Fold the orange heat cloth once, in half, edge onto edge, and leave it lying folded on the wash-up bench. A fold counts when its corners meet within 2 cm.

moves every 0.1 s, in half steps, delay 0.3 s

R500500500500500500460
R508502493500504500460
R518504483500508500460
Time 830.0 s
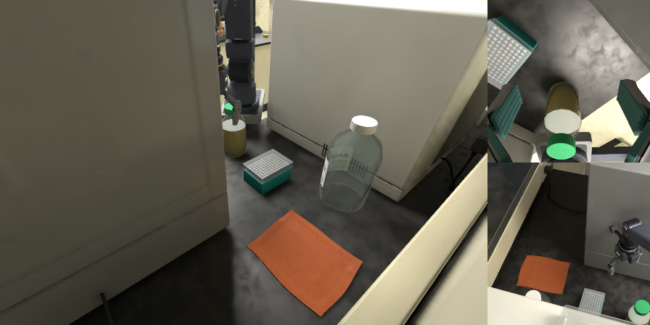C538 R480575387500600500401500513096e495487454

R528506469500512500500
R538508459500516500460
R550510447500522500460
R560512437499528498460
R566516431499530498460
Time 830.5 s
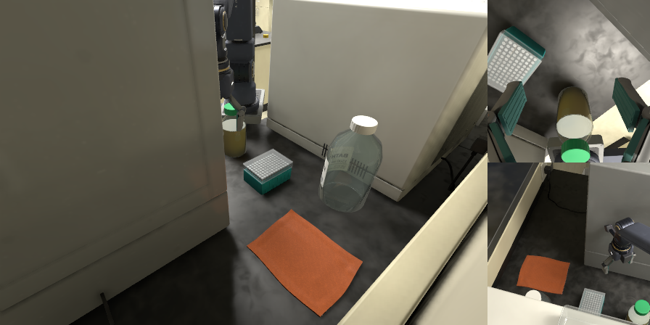C538 R486576381500600500402500522081e495488448

R569516427500530500467
R567524428498532501500
R566534431497532499500
R560546437499532498500
R553554444499530498500
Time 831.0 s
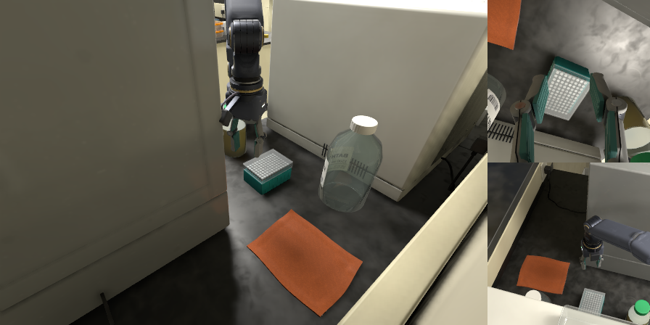C538 R504581362499600501413499549036e499495430

R544554453497526499500
R535550461497522499500
R525540471497518499500
R518528480497512499500
R511516487500508500500
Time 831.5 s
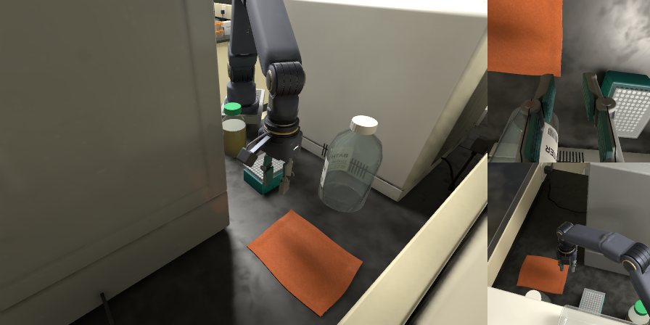C538 R518595347500600501429500570030e506507414

R504506495
hold
R500500500
hold
R495510499
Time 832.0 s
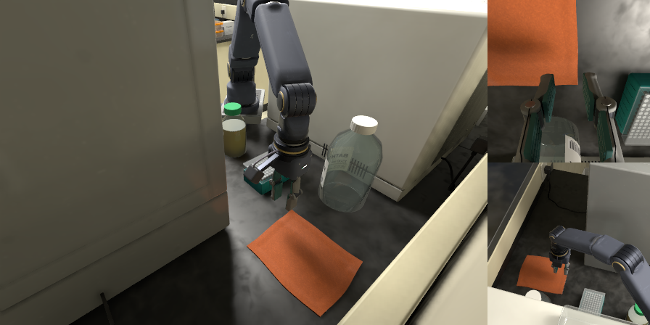C538 R521599344500600500433500575030e508510410

R489526497
R483542494
R480554493
R481556495
R486550496497500499500
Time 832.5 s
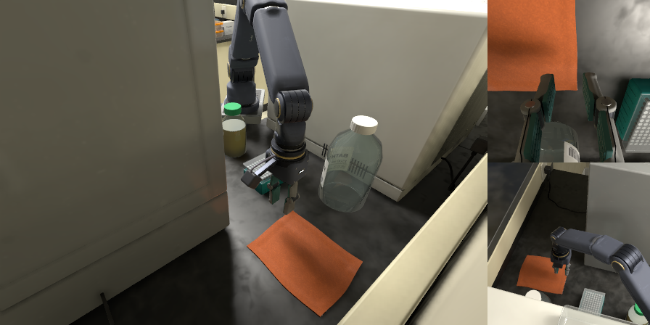C538 R518604343500600500433500575030e508512408

R495540499
R500530500
R500524500
R500520500
R500514500
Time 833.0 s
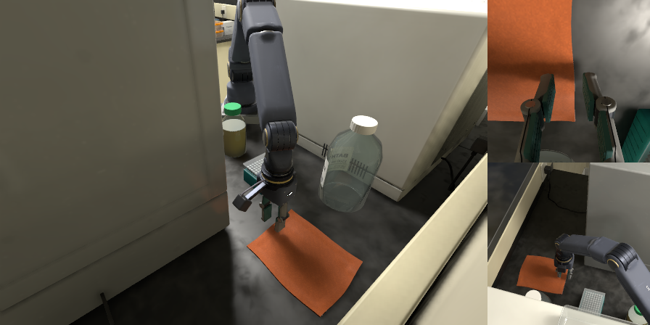C538 R516616343500600499433501575030e507517404

R500506500
hold
hold
R500502500
R500504500
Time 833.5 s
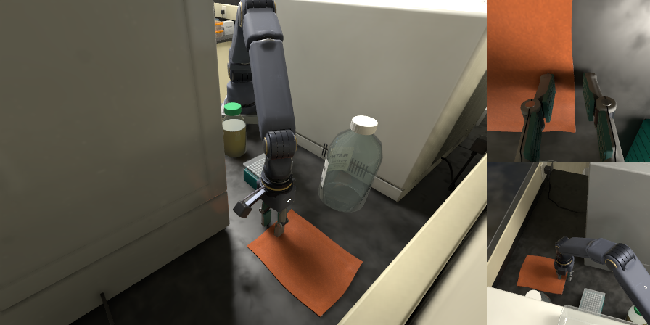C538 R516620343500600499433501575030e507519402

R500504500
R500504500
R500506500
hold
hold
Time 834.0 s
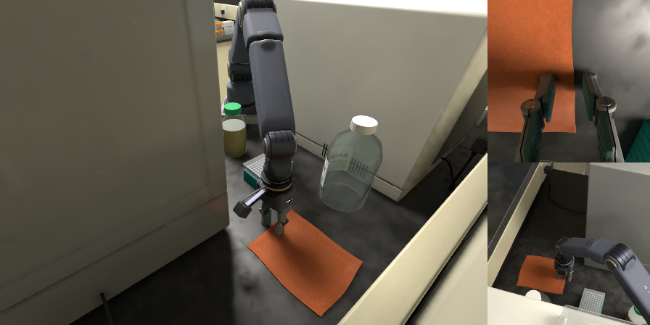C538 R516620342500600499433501575030e507519402

R498506501501502502470
hold
R498504501
hold
hold
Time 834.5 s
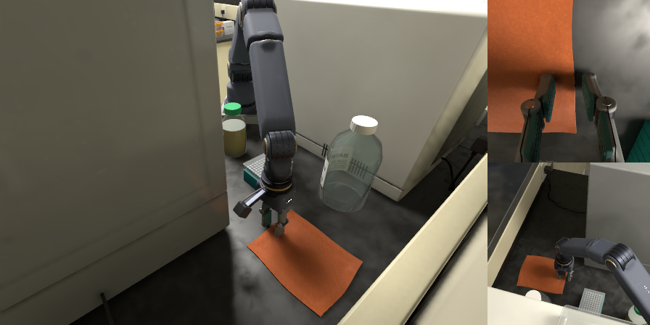C538 R516620342500600499434501575030e507519402

hold
hold
R501506502
hold
hold
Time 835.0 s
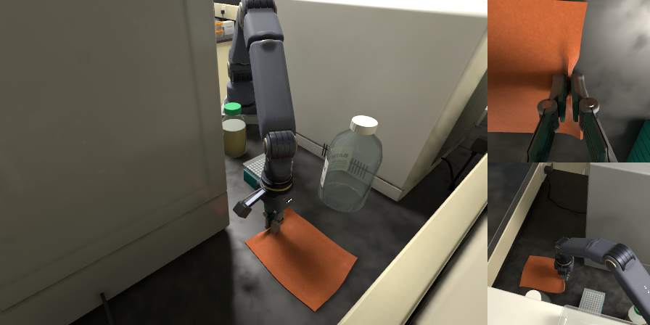C538 R516620342500600499434501575004e507519402

R499506503502500499500
hold
hold
R500490500
R503472498
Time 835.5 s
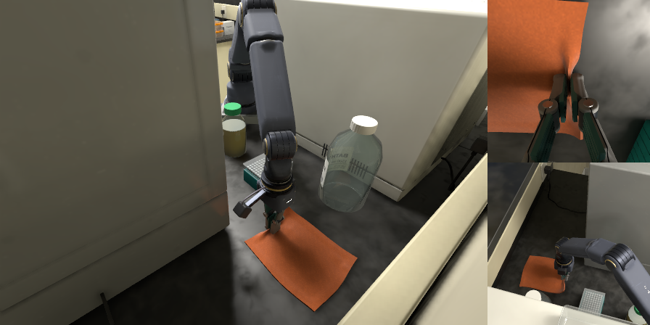C538 R516620342500600499434501575004e507519402

R508454490
R515446482497500499500
R525444471
R534448464497500499500
R543460454495500499500
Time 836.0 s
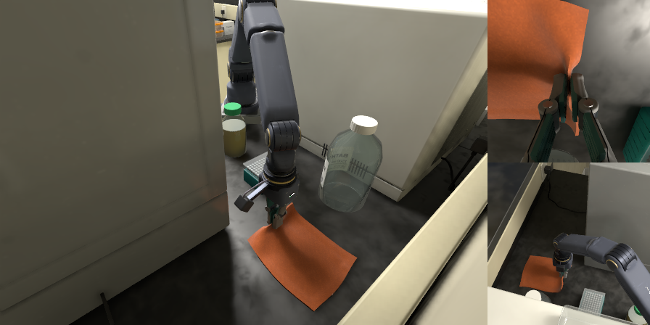C538 R517611340501600499434501575004e508516404

R547474447495500499500
R551492445495500499500
R551510445494498497500
R546526448494500497500
R541538455494500497500
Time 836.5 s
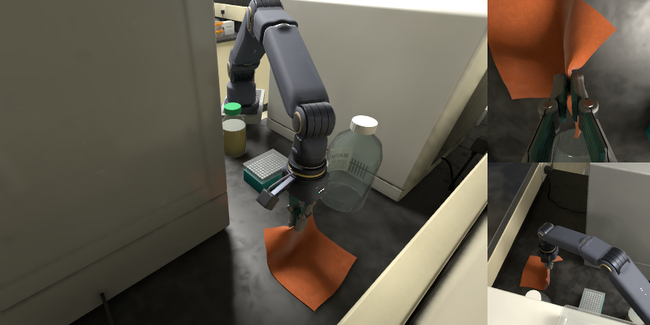C538 R529602327501600495434504575004e513524400

R533542465495500499500
R523542475
R514536485497500499500
R508528490
R503514494
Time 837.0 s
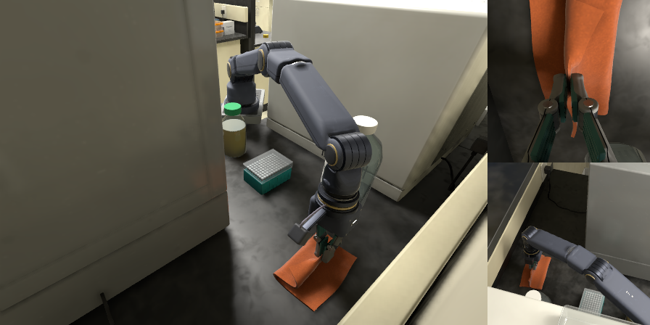C538 R539610317502600492434508575004e518540393

R501504497
R500500500499500498500
hold
hold
R500500500500500500540
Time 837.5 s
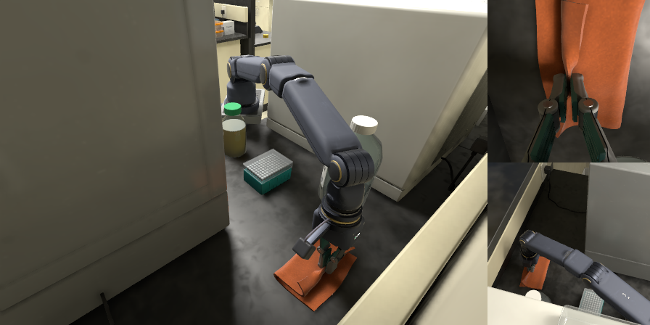C538 R540615315503600491434509575004e519546391

R500498500500500500540
R501498497500500500540
R501498497498500501540
R500500500500500500540
R500500500500500500540
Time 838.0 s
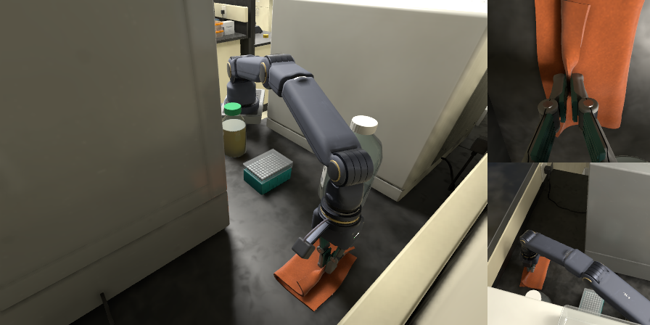C538 R540615315503600491434509575007e519546391

R498502501500500500540
R501500502500500500540
R500498500500500500533
hold
hold
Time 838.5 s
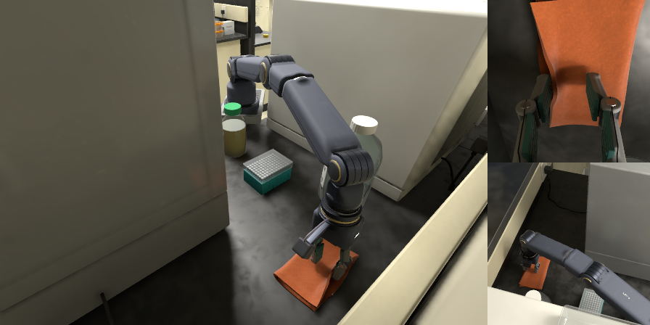C538 R540615315503600491434509575046e519546391

hold
hold
hold
R500498500
R502488499
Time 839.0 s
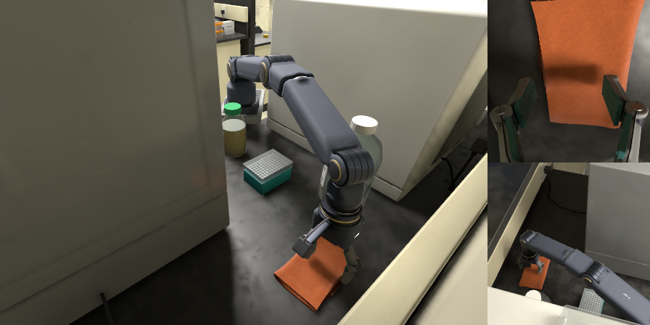C538 R540615315503600491434509574070e519546391

R502478499
R500466500
R499454503
R493442516
R486436527
